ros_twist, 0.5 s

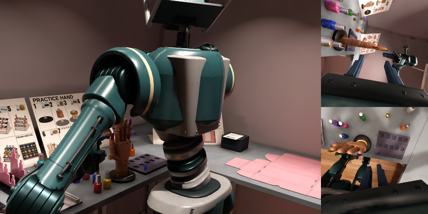R 328 -205 270, 0 1 -100, 42 -91 0, 14. L 290 44 182, 38 -93 0, 0 0 100, 56. Base. Camera -479 772 527, 58 -79 -18, -79 -60 7

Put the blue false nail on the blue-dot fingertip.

right_twist: {linear: {x: -0.003, y: -0.020, z: -0.032}, angular: {x: -0.01, y: 0.01, z: -0.65}}
right_gripper: {position: 0.015}
left_twist: {linear: {x: 0.000, y: 0.000, z: 0.000}, angular: {x: 0.00, y: 0.00, z: 0.00}}
left_gripper: {position: 0.056}
cmd_vel: {linear: {x: 0.000, y: 0.000}, angular: {z: 0.000}}
